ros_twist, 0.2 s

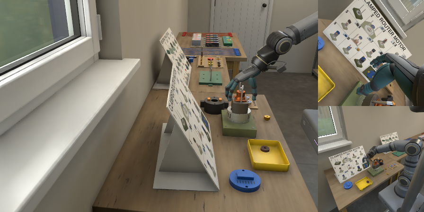R 454 127 179, 0 0 -100, 99 16 0, 72, tips 13 -3 104, 18 82 105, 4 81 105. Base. Camera 572 1120 575, 16 -90 -40, -99 -17 -1

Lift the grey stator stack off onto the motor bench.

twist: {linear: {x: 0.030, y: -0.183, z: 0.108}, angular: {x: 0.01, y: 0.01, z: -0.15}}
gripper: {position: 0.072}
thumb: {thumb_x: 0.000, thumb_y: 0.000, thumb_z: 0.000}
index: {index_x: 0.000, index_y: 0.000, index_z: 0.000}
middle: {middle_x: 0.000, middle_y: 0.000, middle_z: 0.000}
cmd_vel: {linear: {x: 0.000, y: 0.000}, angular: {z: 0.00}}
